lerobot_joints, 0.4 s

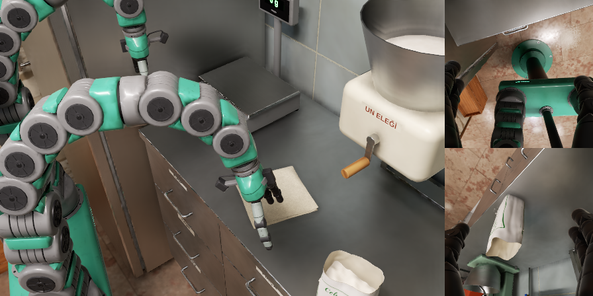R joints 19 1 -7 21 4 24 -74, 542 -363 1166, 25 -26 -93, 54 84 -9, 120, tips 0 -69 147, 12 69 148, -12 69 148. L joints -8 0 -1 16 2 39 93, 410 148 1266, 0 0 -100, -11 -99 0, 126, tips 0 75 145, 12 -74 147, -12 -74 147. Camera 243 -952 1966, 24 71 -66, 92 -38 -6
{"right_j1.pos": 18.6, "right_j2.pos": 1.2, "right_j3.pos": -7.0, "right_j4.pos": 21.4, "right_j5.pos": 3.7, "right_j6.pos": 24.0, "right_j7.pos": -74.3, "right_grip.pos": 95, "right_thumb_x.pos": 0.0, "right_thumb_y.pos": -68.5, "right_thumb_z.pos": 146.7, "right_index_x.pos": 11.5, "right_index_y.pos": 68.5, "right_index_z.pos": 147.8, "right_middle_x.pos": -11.5, "right_middle_y.pos": 68.5, "right_middle_z.pos": 147.8, "left_j1.pos": -8.2, "left_j2.pos": 0.0, "left_j3.pos": -0.9, "left_j4.pos": 16.0, "left_j5.pos": 2.1, "left_j6.pos": 38.6, "left_j7.pos": 93.0, "left_grip.pos": 100, "left_thumb_x.pos": 0.0, "left_thumb_y.pos": 75.2, "left_thumb_z.pos": 145.4, "left_index_x.pos": 11.5, "left_index_y.pos": -74.1, "left_index_z.pos": 146.5, "left_middle_x.pos": -11.5, "left_middle_y.pos": -74.1, "left_middle_z.pos": 146.5}

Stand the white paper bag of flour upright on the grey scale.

{"right_j1.pos": 23.5, "right_j2.pos": 2.1, "right_j3.pos": -14.1, "right_j4.pos": 22.6, "right_j5.pos": 7.6, "right_j6.pos": 17.9, "right_j7.pos": -57.0, "right_grip.pos": 92, "right_thumb_x.pos": 0.0, "right_thumb_y.pos": -68.5, "right_thumb_z.pos": 146.0, "right_index_x.pos": 11.5, "right_index_y.pos": 68.0, "right_index_z.pos": 146.7, "right_middle_x.pos": -11.5, "right_middle_y.pos": 68.0, "right_middle_z.pos": 146.7, "left_j1.pos": -8.2, "left_j2.pos": 0.0, "left_j3.pos": -0.9, "left_j4.pos": 16.0, "left_j5.pos": 2.1, "left_j6.pos": 38.6, "left_j7.pos": 93.0, "left_grip.pos": 100, "left_thumb_x.pos": 0.0, "left_thumb_y.pos": 75.2, "left_thumb_z.pos": 145.4, "left_index_x.pos": 11.5, "left_index_y.pos": -74.1, "left_index_z.pos": 146.5, "left_middle_x.pos": -11.5, "left_middle_y.pos": -74.1, "left_middle_z.pos": 146.5}
